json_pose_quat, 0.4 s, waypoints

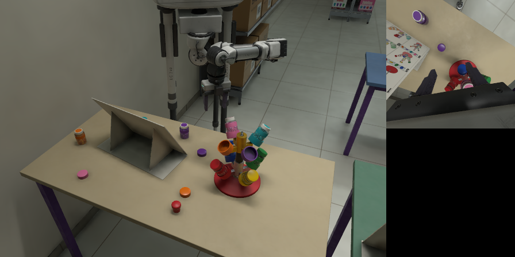R 573 25 273, 0 -1 -100, -18 98 -1, 70. Base. Camera 1608 -149 926, -80 6 -59, 9 100 -2
{"arm": {"position": [0.573, 0.025, 0.273], "rotation": [0.001, 0.090, -0.996, 0.003], "gripper": 0.070}, "base": [0.000, 0.000, 0.000]}

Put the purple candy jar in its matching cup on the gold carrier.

{"arm": {"position": [0.508, -0.029, 0.253], "rotation": [0.062, -0.104, -0.990, -0.072]}}
